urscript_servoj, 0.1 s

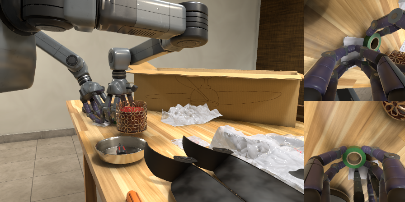R joints 83 49 -97 101 -97 79 63, 541 -128 22, 0 -1 -100, -98 18 0, 35, tips 23 -27 175, 22 27 175, -22 31 175, -22 -32 175. L joints 109 32 -129 115 116 -28 140, 525 -54 18, -6 -53 -85, -15 -83 53, 0, tips 22 8 177, 22 -5 176, -22 -5 175, -22 8 178. Torso joints 541. Camera -379 -660 296, 91 38 -18, 39 -92 0
servoj([1.4485, 0.8567, -1.7010, 1.7665, -1.6951, 1.3763, 1.1047]) # right
rq_move(196) # right
set_thumb([0.023, -0.027, 0.175]) # right
set_index([0.022, 0.027, 0.175]) # right
set_middle([-0.022, 0.031, 0.175]) # right
set_ring([-0.022, -0.032, 0.175]) # right
servoj([1.8999, 0.5568, -2.2599, 2.0138, 2.0171, -0.4953, 2.4510]) # left
rq_move(255) # left
set_thumb([0.022, 0.008, 0.177]) # left
set_index([0.022, -0.005, 0.176]) # left
set_middle([-0.022, -0.005, 0.175]) # left
set_ring([-0.022, 0.008, 0.178]) # left
set_torso([0.541])

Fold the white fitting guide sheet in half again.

servoj([1.4465, 0.8552, -1.7031, 1.7670, -1.6997, 1.3748, 1.1102]) # right
rq_move(222) # right
set_thumb([0.022, -0.014, 0.171]) # right
set_index([0.022, 0.007, 0.169]) # right
set_middle([-0.022, 0.009, 0.169]) # right
set_ring([-0.022, -0.010, 0.169]) # right
servoj([1.8950, 0.5554, -2.2624, 2.0108, 2.0158, -0.4929, 2.4495]) # left
set_thumb([0.022, -0.011, 0.168]) # left
set_index([0.022, 0.018, 0.164]) # left
set_middle([-0.022, 0.017, 0.164]) # left
set_ring([-0.022, -0.020, 0.163]) # left
